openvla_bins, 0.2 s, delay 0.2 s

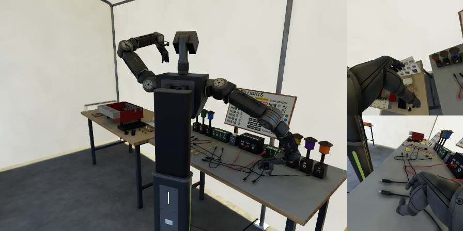R 518 332 1349, -43 90 0, -51 -24 83, 15, tips 14 20 91, 14 59 91, 5 37 63, -8 34 56, -18 33 50. L -65 -420 1809, 0 96 28, -38 26 -89, 81, tips 13 10 103, 18 -89 104, 3 -90 105, -11 -90 102, -24 -88 86. Base. Camera 1570, 0 -96 -28

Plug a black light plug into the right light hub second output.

123 131 128 128 110 123 49 128 128 128 128 128 128 128 128 128 128 128 128 128 128 128 128 128 128 128 128 128 255 128 128 128 128 128 128 128 128 128 128 128 128 128 128 128 128 128 128
